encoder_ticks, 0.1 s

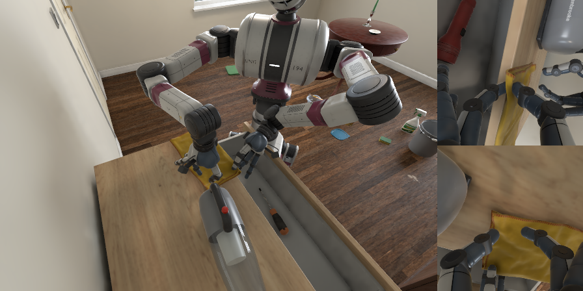R joints 87 28 100 87 -96 -98 166, 567 -129 232, -1 -2 -100, -31 -95 2, 30, tips 0 -25 145, 23 103 129, 0 23 147, -23 101 131. L joints 104 8 48 130 7 78 127, 469 -47 192, 78 -41 -47, 42 -22 88, 0, tips 0 10 146, 23 -87 141, 0 -7 148, -23 -84 142. Torso joints 242. Camera 962 45 826, -65 -21 -73, -31 95 0
3035,2368,3185,3039,960,932,3936,30,0,-25,145,23,103,129,0,23,147,-23,101,131,3229,2141,2594,3528,2128,2935,3488,0,0,10,146,23,-87,141,0,-7,148,-23,-84,142,242

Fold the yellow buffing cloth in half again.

3035,2368,3185,3038,960,932,3935,30,0,-25,145,23,103,129,0,23,147,-23,103,129,3228,2140,2595,3524,2127,2934,3488,0,0,-20,127,23,-85,142,0,37,115,-23,-78,145,242
